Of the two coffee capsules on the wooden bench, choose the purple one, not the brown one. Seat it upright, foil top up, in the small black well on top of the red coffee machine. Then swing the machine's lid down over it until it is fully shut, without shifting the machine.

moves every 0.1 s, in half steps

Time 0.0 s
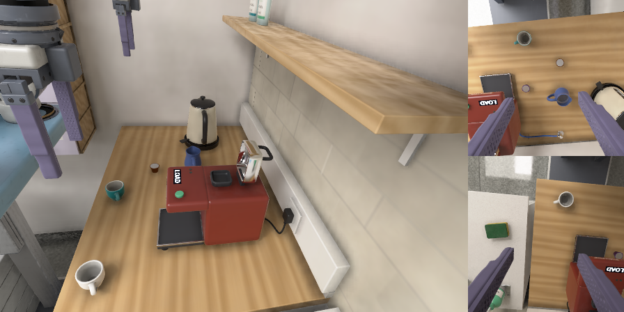C534 R447556320500600500481500598080e374485328 L430547440500600500481500598080e359485418

L500500500500500500484
L508518496500506500500
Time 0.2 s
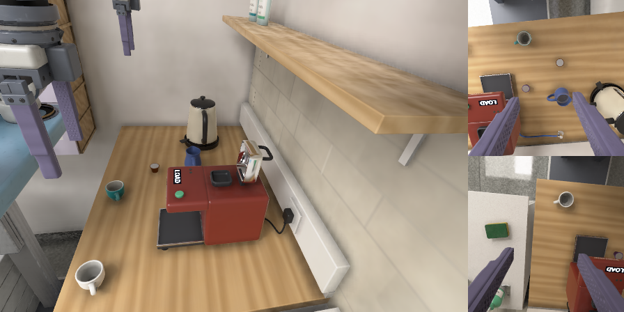C534 R447556320500600500481500598080e374485328 L430547440500600500481500598064e359485418

L518544491499516497500
L531578483497528495500
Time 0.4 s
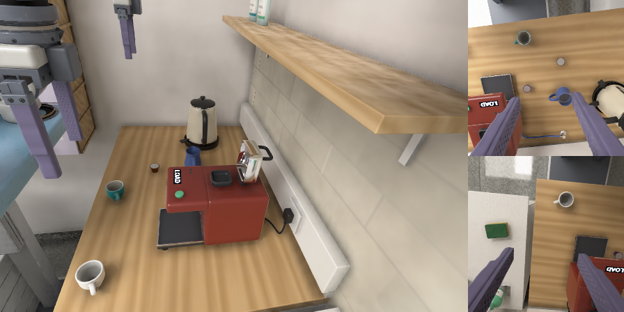C534 R447556320500600500481500598080e374485328 L431550439501600500486500599064e360485418

L544604475496538492500
L552622471495546490500
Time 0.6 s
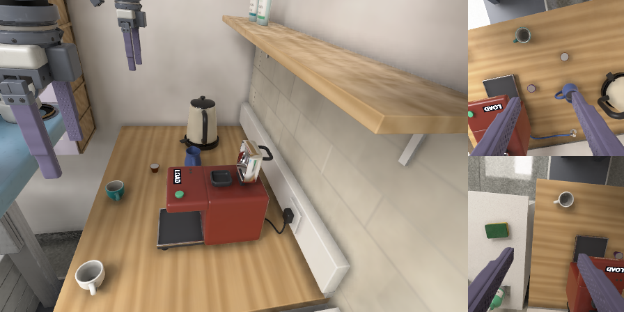C534 R447556320500600500481500598080e374485328 L435558437502600499496502600064e362485419

L554630470496550488500
L556634472496552488500
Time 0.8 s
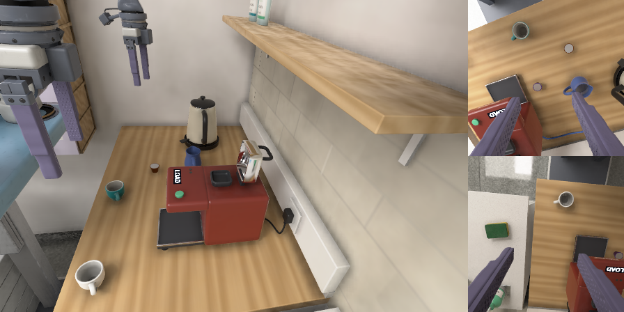C534 R447556320500600500481500598080e374485328 L438566435504600497506503600064e366485420

L553634473496552488500
L553634473496552488500
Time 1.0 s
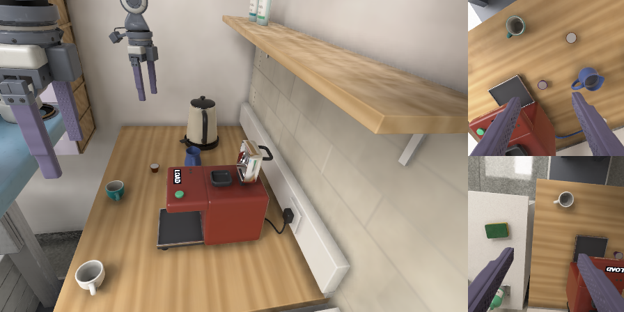C534 R447556320500600500481500598080e374485328 L443579432507600495524504597064e372486421

L552632471496552488500
L552632471496550488500
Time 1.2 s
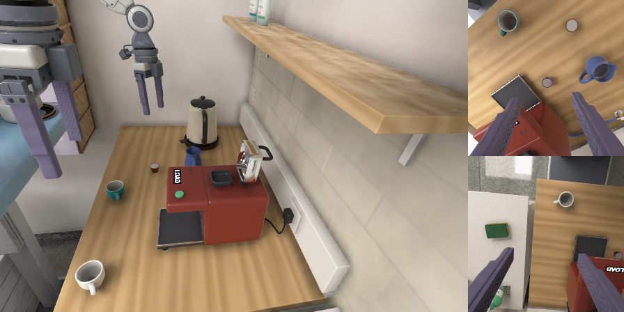C534 R447556320500600500481500598080e374485328 L447590430509599492537504593064e379487422

L551634473496550488500
L553636473496550488500
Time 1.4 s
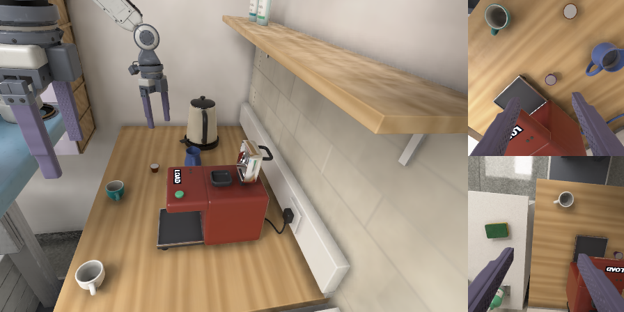C534 R447556320500600500481500598080e374485328 L452600428510599489550504587064e387490424

L553636473496552488500
L555636474496550488500
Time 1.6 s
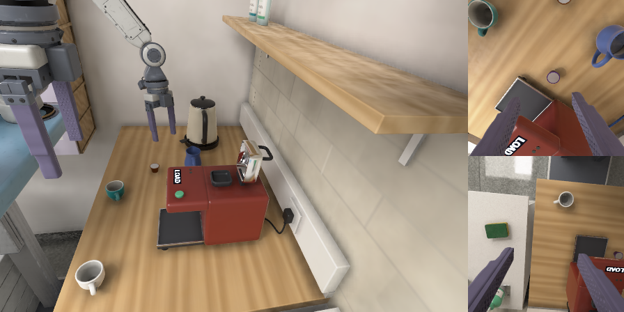C534 R447556320500600500481500598080e374485328 L455608426511599487558504581064e396494425

L555638474496548488500
L554638476497542491500
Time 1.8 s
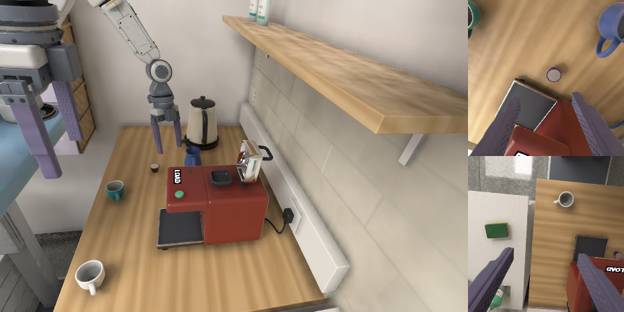C534 R447556320500600500481500598080e374485328 L459619424512598484569503573064e406499426

L555640474497538491500
L553636473498530493500
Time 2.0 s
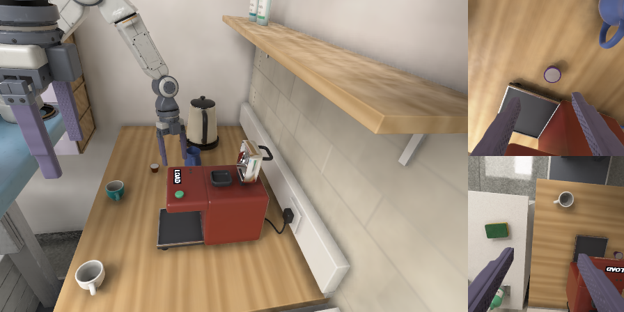C534 R447556320500600500481500598080e374485328 L464632422512598482578502563064e415506427

L547630473498524493500
L542610476497516495500
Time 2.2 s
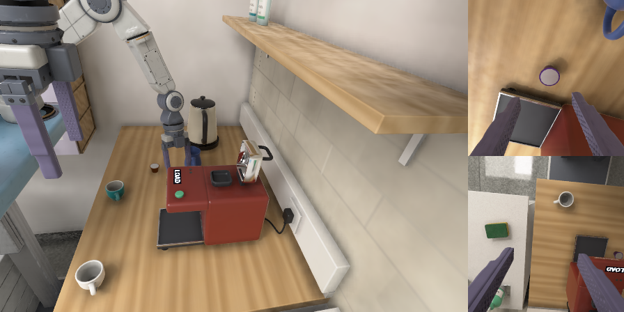C534 R447556320500600500481500598080e374485328 L468643420513597480582501558064e423515428

L532588479
L524558485
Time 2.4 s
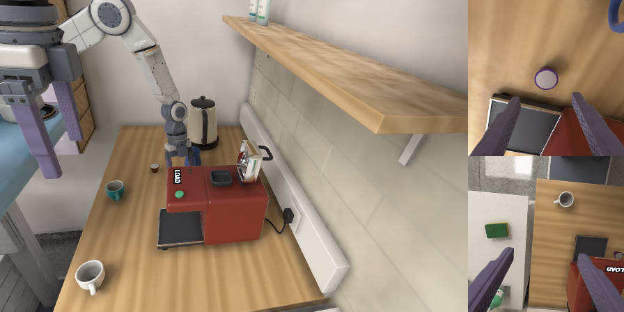C534 R447556320500600500481500598080e374485328 L470649418513597480583501556064e428521427

L514532490501502498500
hold
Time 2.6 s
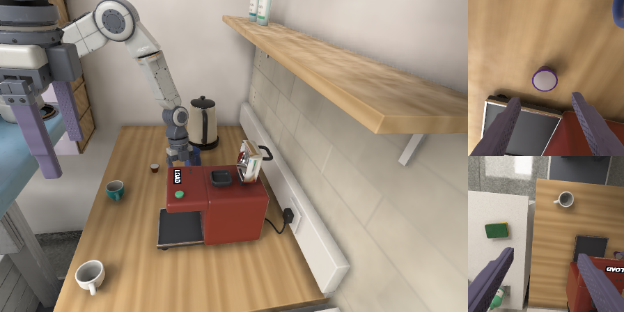C534 R447556320500600500481500598080e374485328 L471652417513597479583501555064e430524427

hold
hold
hold
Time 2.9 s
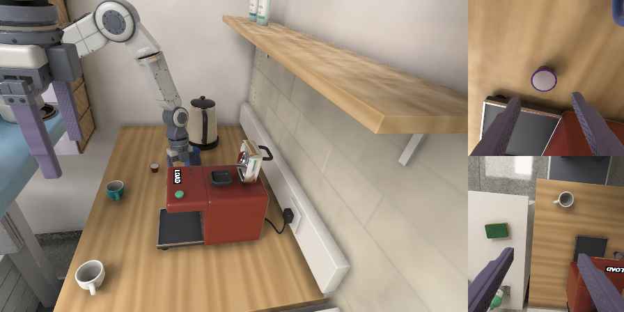C534 R447556320500600500481500598080e374485328 L471652417513597480583500555064e430525427

L497516501
L497532503
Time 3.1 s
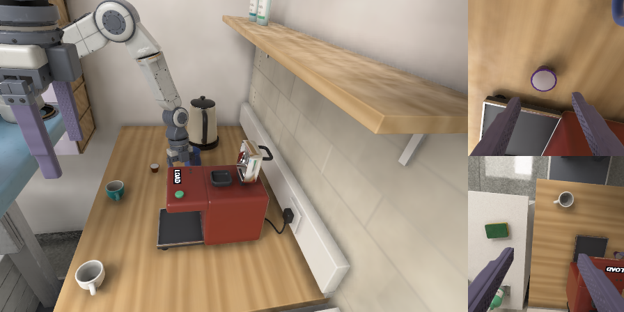C534 R447556320500600500481500598080e374485328 L471652417513597480583500555064e430525427

L496546505
L496548505
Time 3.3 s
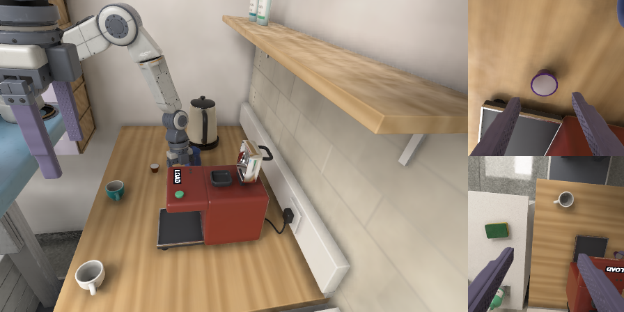C534 R447556320500600500481500598080e374485328 L471656418513597480583500555064e432528427

L497544503
L497538501
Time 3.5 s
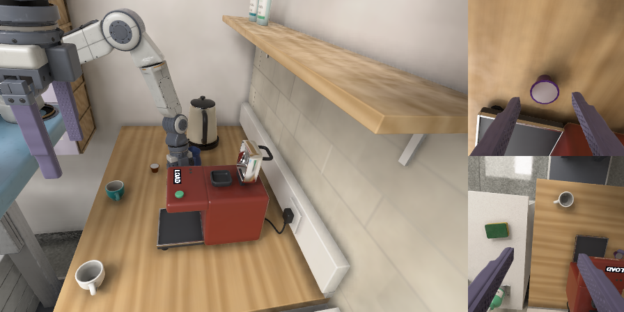C534 R447556320500600500481500598080e374485328 L471659418513597480583500555064e433530427

L500530500
L500522500
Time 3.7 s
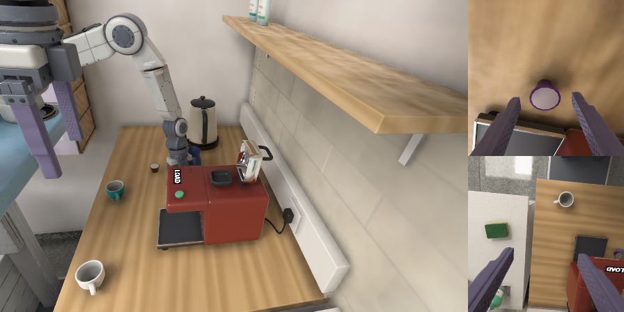C534 R447556320500600500481500598080e374485328 L471662418513597480583500555064e434533428

hold
hold
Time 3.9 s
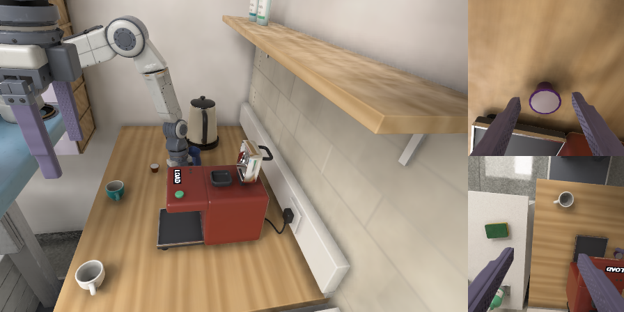C534 R447556320500600500481500598080e374485328 L471664418513597480583500555064e435534428

hold
hold
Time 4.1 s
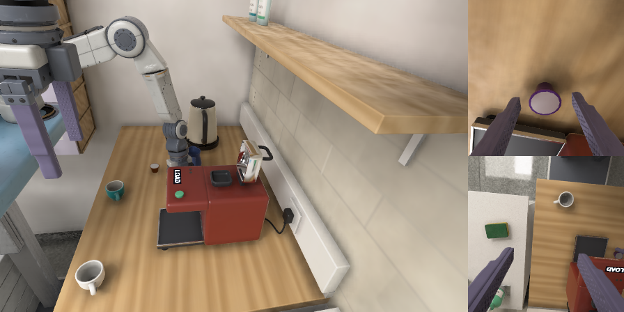C534 R447556320500600500481500598080e374485328 L471664418513597480583500555064e435534428

L500500500500500500470
hold
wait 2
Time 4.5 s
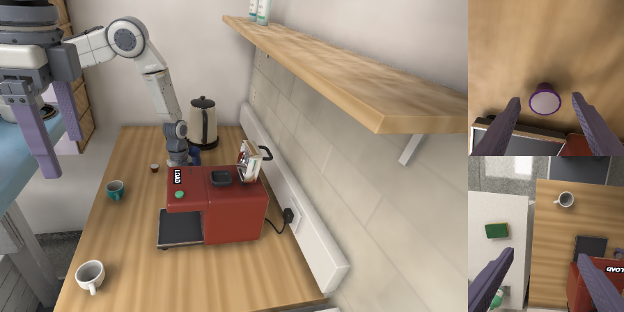C534 R447556320500600500481500598080e374485328 L471664418513597480583500555053e435534428

hold
hold
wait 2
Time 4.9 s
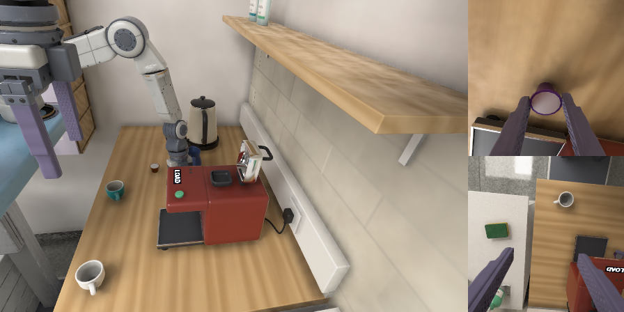C534 R447556320500600500481500598080e374485328 L471664418513597480583500555039e435534428

L500500500500500500490
hold
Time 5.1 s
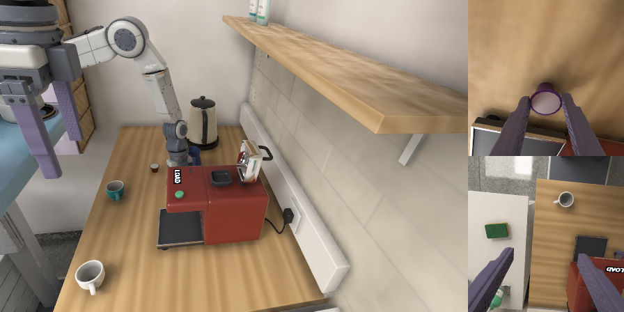C534 R447556320500600500481500598080e374485328 L471664418513597480583500555039e435534428

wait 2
L500496500
L500476500
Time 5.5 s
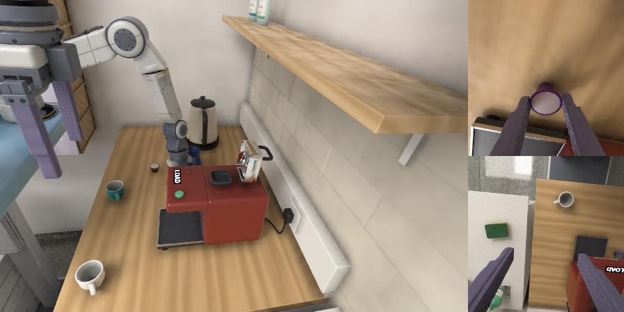C534 R447556320500600500481500598080e374485328 L471664418513597480583500555039e435534428

L500450500
L500416500500498500500
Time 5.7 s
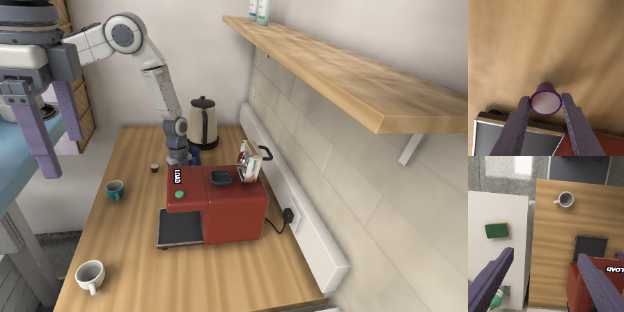C534 R447556320500600500481500598080e374485328 L471660418514597480583500555039e434532428

L499390502500496500500
L499368502500494500500
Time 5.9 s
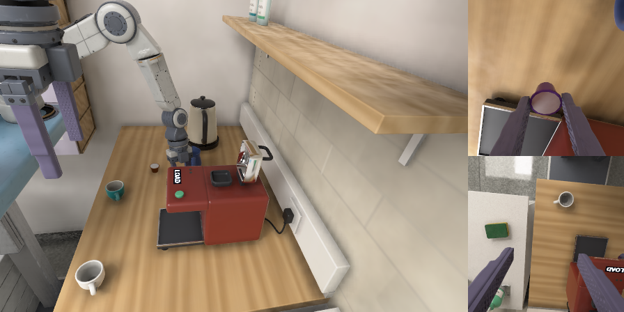C534 R447556320500600500481500598080e374485328 L471653418514597480583500556039e430525427

L500358500500492500500
L498352499499490502500
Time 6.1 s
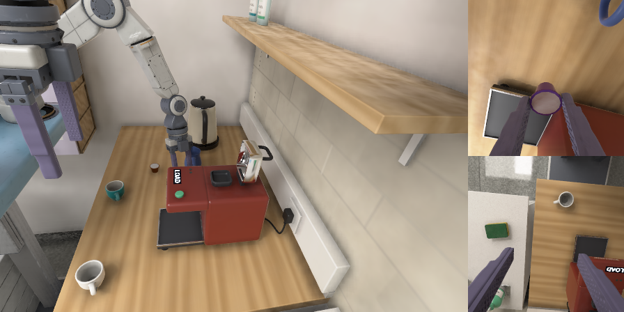C534 R447556320500600500481500598080e375485328 L471640418515597480581499558039e425517426

L501350498499488502500
L506350496499482502500
